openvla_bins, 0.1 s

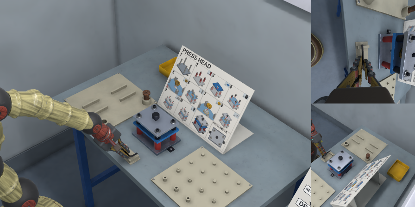R -125 195 1974, 39 45 80, 66 -75 9, 5. Base. Camera 1470, -1 -76 -65

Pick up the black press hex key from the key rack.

129 117 123 122 132 146 1 128 128 128
